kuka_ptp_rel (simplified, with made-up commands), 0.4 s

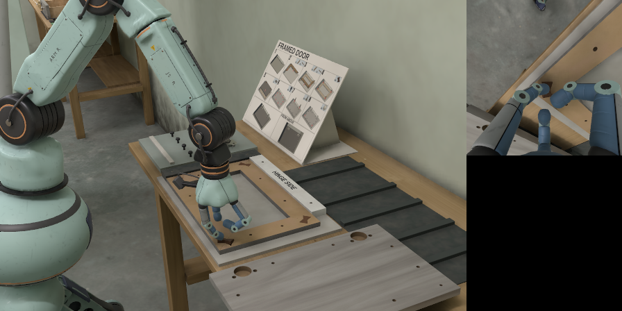R joints 46 29 112 12 34 -70, 295 -329 25, 0 1 -100, 97 25 0, 10, tips 0 1 146, 16 9 108, -16 9 108. Torso joints 255. Base. Camera -71 -1340 699, 34 84 -41, 92 -40 -5

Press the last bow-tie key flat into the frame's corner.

PTP_REL {A1 0.04, A2 -0.24, A3 -0.02, A4 -0.05, A5 0.24, A6 0.03}
GRIP(10.2)
SET_thumb({thumb_x 0.0, thumb_y -1.2, thumb_z -0.1})
